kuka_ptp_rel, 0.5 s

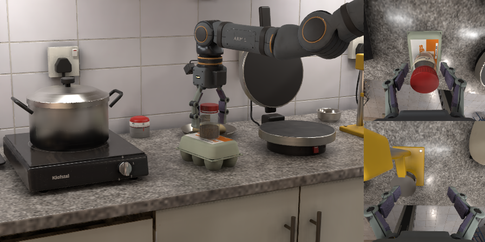R joints 50 0 55 0 -105 0, 641 -216 175, 0 0 -100, 0 -100 0, 106. L joints 48 27 41 18 -92 -8, 593 472 115, 0 0 -100, 21 -98 0, 78. Torso joints 833. Camera -771 1203 467, 88 -42 -22, -43 -90 0

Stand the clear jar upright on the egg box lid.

R: PTP_REL {A1 -0.04, A2 0.00, A3 0.08, A4 0.00, A5 -0.04, A6 0.00}
L: PTP_REL {A1 -0.93, A2 0.60, A3 3.22, A4 0.78, A5 -2.40, A6 0.58}
L: GRIP(84.1)
